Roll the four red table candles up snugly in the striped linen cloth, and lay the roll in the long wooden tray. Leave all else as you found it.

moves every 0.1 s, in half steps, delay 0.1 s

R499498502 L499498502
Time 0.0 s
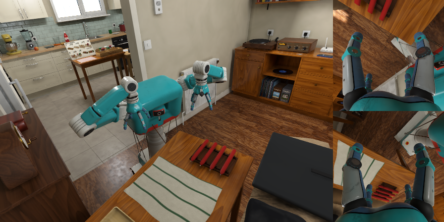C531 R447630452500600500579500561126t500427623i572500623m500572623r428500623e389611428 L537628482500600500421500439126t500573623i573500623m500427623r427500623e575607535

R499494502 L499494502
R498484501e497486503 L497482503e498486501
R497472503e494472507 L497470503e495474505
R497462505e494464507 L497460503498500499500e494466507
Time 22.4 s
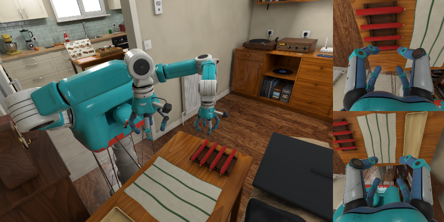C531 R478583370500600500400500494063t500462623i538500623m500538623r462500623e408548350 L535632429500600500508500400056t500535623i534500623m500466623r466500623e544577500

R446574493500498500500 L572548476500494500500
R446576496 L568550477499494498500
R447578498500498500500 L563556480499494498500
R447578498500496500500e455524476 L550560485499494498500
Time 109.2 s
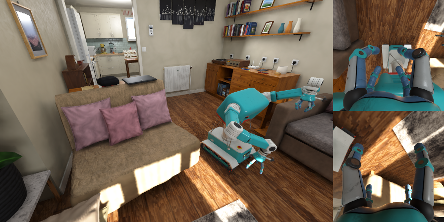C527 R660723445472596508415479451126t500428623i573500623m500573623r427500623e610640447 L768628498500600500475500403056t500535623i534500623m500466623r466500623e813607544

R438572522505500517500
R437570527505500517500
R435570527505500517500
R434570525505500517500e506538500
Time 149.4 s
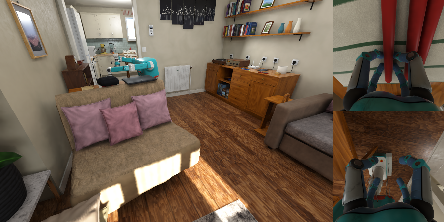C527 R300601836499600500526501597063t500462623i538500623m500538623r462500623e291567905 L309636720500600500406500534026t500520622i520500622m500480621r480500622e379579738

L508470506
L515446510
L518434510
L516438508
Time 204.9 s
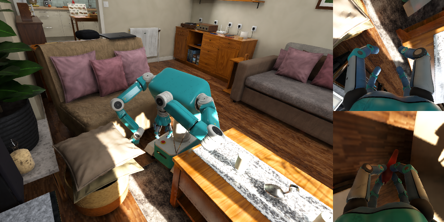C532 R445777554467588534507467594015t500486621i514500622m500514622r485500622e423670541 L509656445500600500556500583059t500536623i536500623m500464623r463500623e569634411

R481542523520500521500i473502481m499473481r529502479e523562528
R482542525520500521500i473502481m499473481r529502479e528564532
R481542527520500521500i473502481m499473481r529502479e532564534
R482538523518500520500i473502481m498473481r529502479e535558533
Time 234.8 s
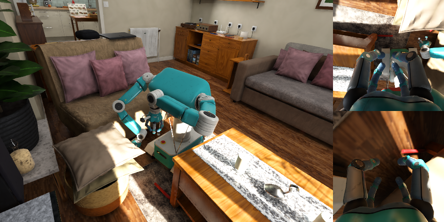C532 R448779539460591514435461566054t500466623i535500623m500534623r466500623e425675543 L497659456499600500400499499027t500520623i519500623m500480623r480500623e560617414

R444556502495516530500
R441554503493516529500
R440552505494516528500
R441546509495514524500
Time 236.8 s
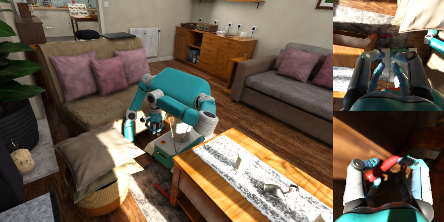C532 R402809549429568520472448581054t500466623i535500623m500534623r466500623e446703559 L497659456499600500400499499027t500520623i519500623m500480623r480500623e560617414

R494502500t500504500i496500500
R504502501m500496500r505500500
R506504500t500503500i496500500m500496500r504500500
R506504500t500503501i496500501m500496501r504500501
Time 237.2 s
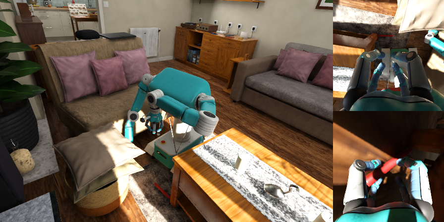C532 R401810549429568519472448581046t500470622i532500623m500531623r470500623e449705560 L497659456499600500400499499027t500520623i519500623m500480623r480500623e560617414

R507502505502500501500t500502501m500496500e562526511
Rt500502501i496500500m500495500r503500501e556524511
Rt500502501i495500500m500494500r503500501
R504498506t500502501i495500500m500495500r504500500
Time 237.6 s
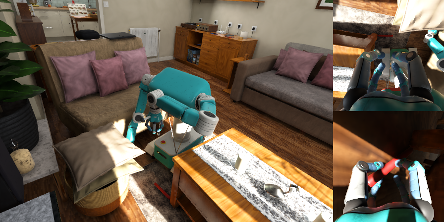C532 R401811548429568519472447580035t500477622i527500623m500525623r476500623e459709561 L497659456499600500400499499027t500520623i519500623m500480623r480500623e560617414

Rt500497501i495500500m500495500r499500500
Ri495500500m500494500
Ri495500500m500495500
Ri495500500m500494500
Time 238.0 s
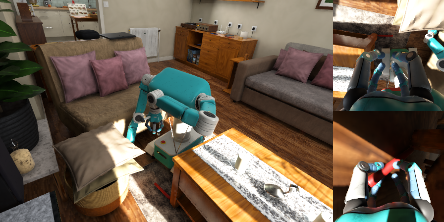C532 R401811548429568519472447580028t500478622i521500623m500519623r478500622e459709561 L497659456499600500400499499027t500520623i519500623m500480623r480500623e560617414

Ri495500500m500494500
Ri495500500m500494500r498500501
Ri494500500m500494500
Ri494500500m500494500
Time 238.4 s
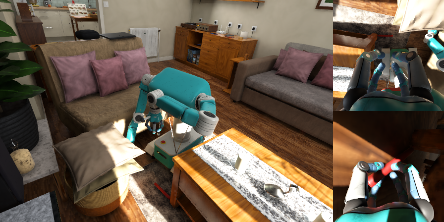C532 R401811548429568519472447580021t500478622i516500623m500513624r478500622e459709561 L497659456499600500400499499027t500520623i519500623m500480623r480500623e560617414

R511498504499500497500i494500500m500494500e454486497
R523496500498500495500t500498501i498500499m500497499r499500501e429474494
R535496498498500493500t500506498i487500492m500487492r511500496e448478495
R543496495498500493500t500515493i476500483m500476482r523500488e471486497
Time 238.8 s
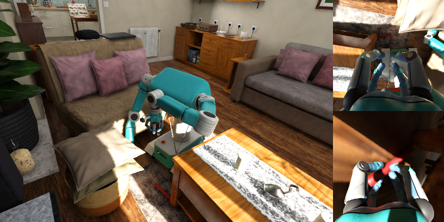C532 R403811548430569519471448581019t500477622i513500624m500510625r477500623e451705560 L497659456499600500400499499027t500520623i519500623m500480623r480500623e560617414

R548496493498500493500t500517492i475500483m500475482r525500486
R555498491497504490500t500506497i491500496m500491495r509500496
R558500488496506488500t500499500i504500503m500504503r495500502
R559502486495508485500
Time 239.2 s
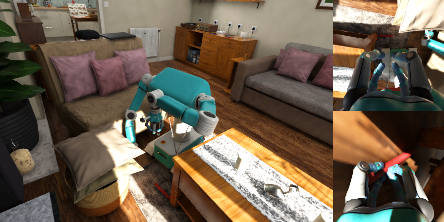C532 R412810547433572518469451582012t500477622i508500621m500503621r483500621e445702558 L497659456499600500400499499027t500520623i519500623m500480623r480500623e560617414

R564502484495512485500
R565500482495514485500m500502501
R565500480495512485500
R563502481495512485500
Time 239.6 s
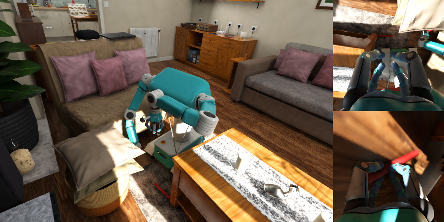C532 R427811543444580520471458586018t500477622i512500624m500508624r477500623e444700556 L497659456499600500400499499027t500520623i519500623m500480623r480500623e560617414

R562502477495514485500
R561504474494514487500
R562506472494514487500
R561506470494514489500i496500498
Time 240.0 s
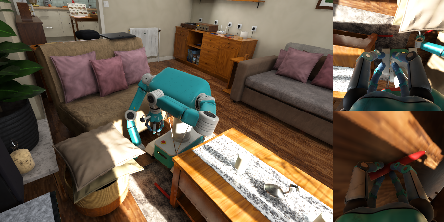C532 R440811538454586522476464590021t500477622i516500625m500511625r477500623e446700553 L497659456499600500400499499027t500520623i519500623m500480623r480500623e560617414

R560504465494512489500i494500497m500496498
R560502465495512490500i493500497m500494498
R556502466495512492500i492500497
R554502465495512492500m500494498r501500500
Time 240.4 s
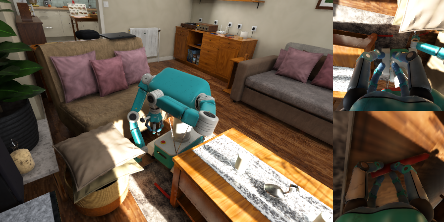C532 R453811530463590523483469594021t500477622i514500624m500511625r477500623e451701550 L497659456499600500400499499027t500520623i519500623m500480623r480500623e560617414

R553504467495512490500i493500498m500494497r503500500
R544506476497508492500t500503500m500493497r504500500
R526510489t500505500m500492496
R512512496t500505500i491500496m500491496r503500499
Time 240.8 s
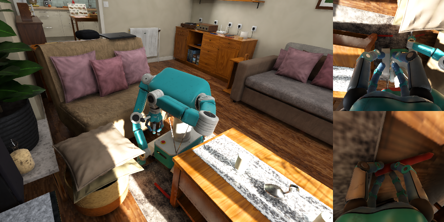C532 R462811524468592523488472595020t500478622i517500625m500512625r479500623e458702547 L497659456499600500400499499027t500520623i519500623m500480623r480500623e560617414

Rt500504500i488500495
Rm500489495r502500500
R509512499t500504499i486500494r502500500
Rt500505499i485500493m500487494
Rt500500499i489500494m500492494r497500500
R508512501t500499499i489500493r496500500
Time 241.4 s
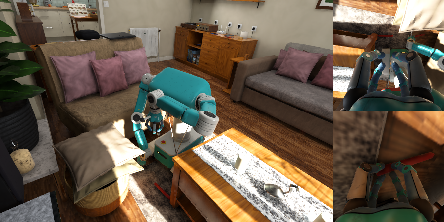C532 R462810524468592523488472595019t500480623i517500626m500513626r481500623e459702547 L498659456499600500400499499027t500520623i519500623m500480623r480500623e560617414

Ri489500493m500492494
Rt500499499i489500493m500492494r496500500
Rt500498499
Rr498500500
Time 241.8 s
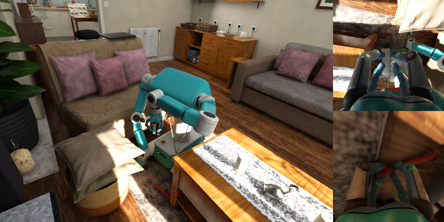C532 R463811524468592523488472595021t500479622i517500623m500514624r477500623e459702547 L497659456499600500400499499027t500520623i519500623m500480623r480500623e560617414

Rt500499500m500490495
Rt500498501i491500497m500491496r498500500
Rt500495501i503500498m500504496r496500500
R503506503t500495501i505500498m500510496
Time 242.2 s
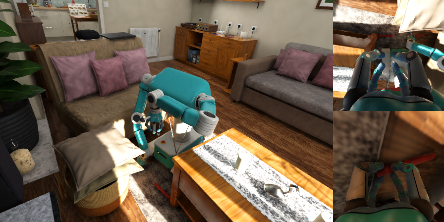C532 R463811524469592523488473595024t500477622i517500622m500514623r474500623e460702547 L497659456499600500400499499027t500520623i519500623m500480623r480500623e560617414

Rt500496501i507500499m500512497r498500500
Rt500497501i508500501m500512502
Rt500496502i507500503m500508504
Rt500493501i508500502m500507503r497500500
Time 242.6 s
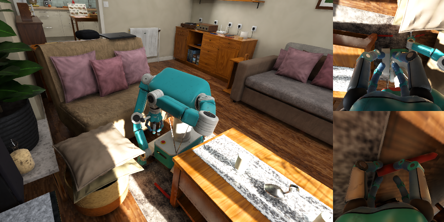C532 R463811524469593522488473596038t500474622i524500621m500526620r472500623e460703547 L497659456499600500400499499027t500520623i519500623m500480623r480500623e560617414

R500502500500500500500t500488501i509500502m500507502r494500500
Rt500486501m500506501
Rt500485502
Rt500485502
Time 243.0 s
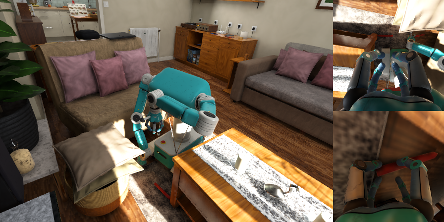C532 R463811524470593522488473596047t500472621i532500623m500533623r467500623e459703547 L497659456499600500400499499027t500520623i519500623m500480623r480500623e560617414

Rt500484503
Rt500483503
R500494494t500482503
R500484496t500481503
R490484503496496494500t500483502
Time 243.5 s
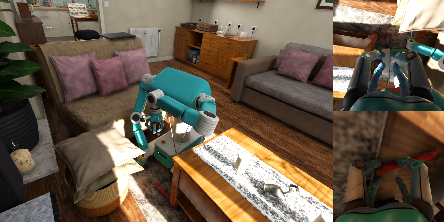C532 R463811525469593522488473596052t500468622i534500623m500534623r466500623e458702547 L497659456499600500400499499027t500520623i519500623m500480623r480500623e560617414

R473488513492494488500t500493501
R460490521489492483500t500508500
R454494525486488480500t500512499
R467498519489492485500t500510499
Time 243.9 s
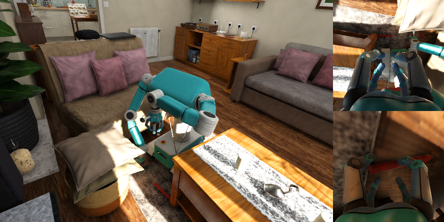C532 R460808526475595517483478596068t500453624i534500623m500534623r466500623e444698551 L497659456499600500400499499027t500520623i519500623m500480623r480500623e560617414

R486500508t500505499
hold
R500502500
hold
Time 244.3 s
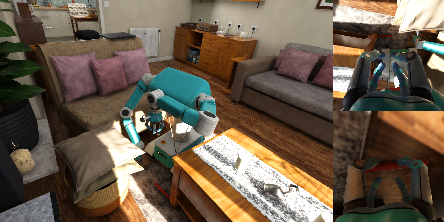C532 R454807529483598510477486596056t500465623i534500623m500534623r466500623e437696555 L497659456499600500400499499027t500520623i519500623m500480623r480500623e560617414

Re500494489
Re501486475
Re503482469
Re505484470
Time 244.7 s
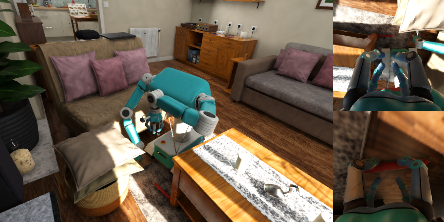C532 R454807529482598510478486596056t500465623i534500623m500534623r466500623e437694552 L497659456499600500400499499027t500520623i519500623m500480623r480500623e560617414

Re506484468
Re506488474
hold
hold
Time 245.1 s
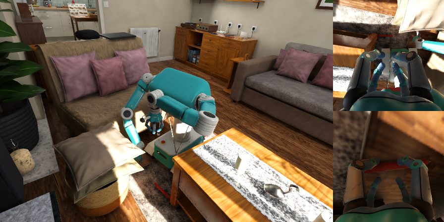C532 R454807529482598510478486596056t500465623i534500623m500534623r466500623e439690544 L497659456499600500400499499027t500520623i519500623m500480623r480500623e560617414

hold
R489502506497498492500e480500524
R478502513492498486500e462500543
R472502517492498486500
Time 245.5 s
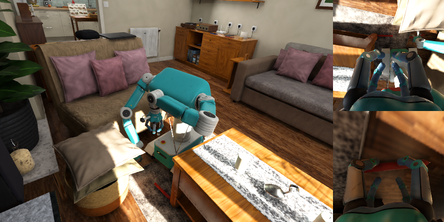C532 R453807530486599508476488596056t500465623i534500623m500534623r466500623e437690545 L497659456499600500400499499027t500520623i519500623m500480623r480500623e560617414

R476504517492498486500
R483510511494500489500
R489516506496500494500
R495520502
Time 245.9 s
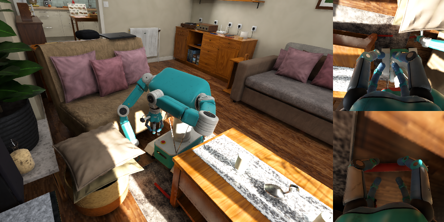C532 R448809532495600503475495597056t500465623i534500623m500534623r466500623e431689552 L497659456499600500400499499027t500520623i519500623m500480623r480500623e560617414

R499522502
R502516501e511518515
R499506502500500500500e503510514
hold
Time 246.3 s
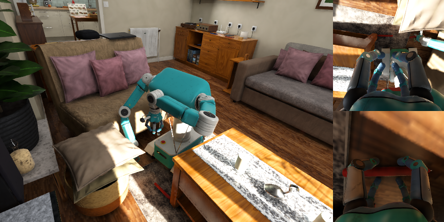C532 R448813533496600503475496597056t500465623i534500623m500534623r466500623e433692554 L497659456499600500400499499027t500520623i519500623m500480623r480500623e560617414

hold
R500502500
R501504498t500504500i496500500m500496500r504500500
R501504498t500512500i488500500m500488500r512500500
Rt500512500i488500500m500488500
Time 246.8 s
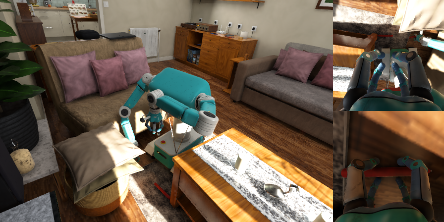C532 R448813533496600503475496597054t500466623i533500623m500534623r466500623e434693554 L497659456499600500400499499027t500520623i519500623m500480623r480500623e560617414

Rt500512500i487500500m500487500r512500500
Rt500512500i488500500m500487500r512500500
Rt500503499i495500498m500495498r504500498
Rt500507495i489500493m500488493r511500494
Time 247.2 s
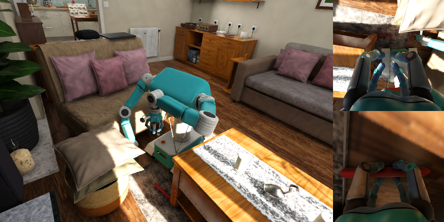C532 R448813532496600503475496597031t500478624i522500624m500523624r478500624e434693554 L497659456499600500400499499027t500520623i519500623m500480623r480500623e560617414

Rt500512492i482500488m500481488r518500489
Ri482500490r517500491
Ri483500492m500483492
Ri484500492
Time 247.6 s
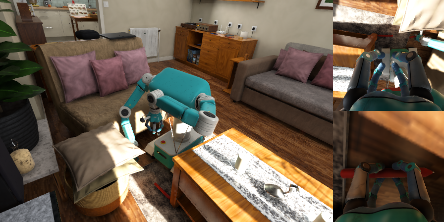C532 R448813533496600503475496597026t500480622i520500622m500520622r480500622e434693554 L497659456499600500400499499027t500520623i519500623m500480623r480500623e560617414

R500498500
R500494500m500483492
R502476501
R504460500
R516456498
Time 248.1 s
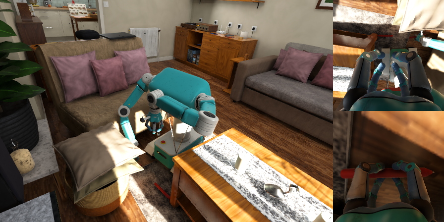C532 R448810533496600503475496597026t500480622i520500622m500520622r480500622e432691554 L497659456499600500400499499027t500520623i519500623m500480623r480500623e560617414

R528460494
R540464492
R545466489
R549466489
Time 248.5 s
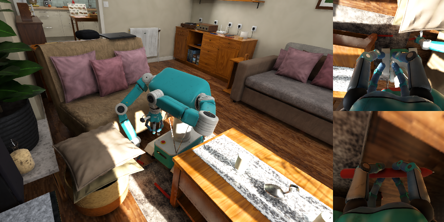C532 R455801531496600503475496597026t500480622i520500622m500520622r480500622e427686553 L497659456499600500400499499027t500520623i519500623m500480623r480500623e560617414

R546468488e501490485
R529480492
R510494497
hold
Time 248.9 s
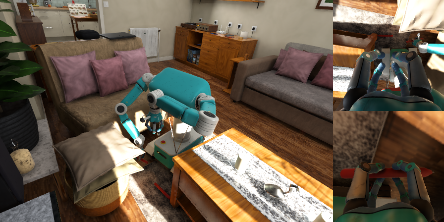C532 R462795529495600503475496597026t500480622i520500622m500520622r480500622e428684550 L497659456499600500400499499027t500520623i519500623m500480623r480500623e560617414

hold
R503464497499498497500
R508426495499496497500
R511410494499494497500
R514412497499494497500e463446496
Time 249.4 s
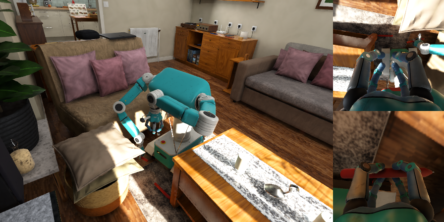C532 R463787529497600502473497596026t500480622i520500622m500520622r480500622e424679549 L497659456499600500400499499027t500520623i519500623m500480623r480500623e560617414

R514414497499494497500e465444495
R512414496499494497500e468444499
R510414495499494497500e471442502
R510420495499494497500e475446503
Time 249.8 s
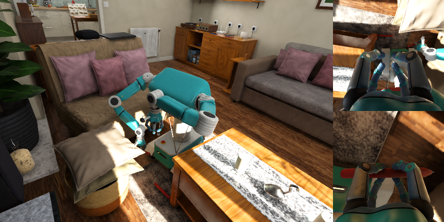C532 R466768528499600501469499595026t500480622i520500622m500520622r480500622e417667547 L497659456499600500400499499027t500520623i519500623m500480623r480500623e560617414

R506452496
R503486499
hold
hold
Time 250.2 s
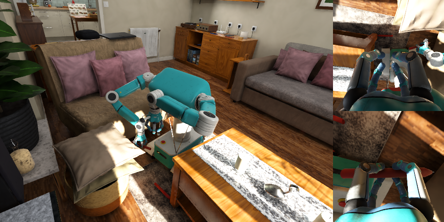C532 R467757527500600500466500594026t500480622i520500622m500520622r480500622e414659546 L497659456499600500400499499027t500520623i519500623m500480623r480500623e560617414

hold
hold
R501502498
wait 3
B497500496
B490500485
B480500469
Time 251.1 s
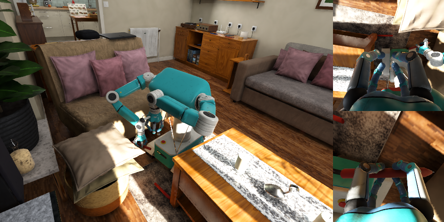C532 R467757528500600500466500594026t500480622i520500622m500520622r480500622e415660547 L497659456499600500400499499027t500520623i519500623m500480623r480500623e560617414

B469500454
R501500503 L502502501 B461500441
L501502502 B457499431
R500502500 L500502500 B455497423
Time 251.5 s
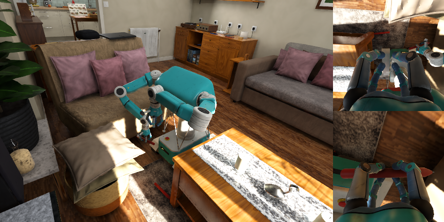C532 R475757545500600500477500597026t500480622i520500622m500520622r480500622e424660569 L497659471499600500400499510027t500520623i519500623m500480623r480500623e554617422

B454496417
B457495415
B464492422
L500504498 B473490433
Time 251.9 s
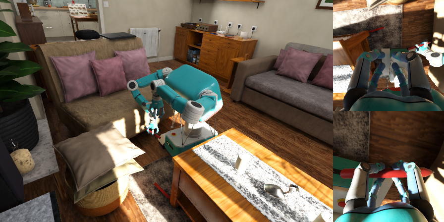C532 R490757572500600500495500600026t500480622i520500622m500520622r480500622e443660602 L498659495499600500404499528027t500520623i519500623m500480623r480500623e547617435

B483488448
L502502498500500500500
L502502498
R500502498
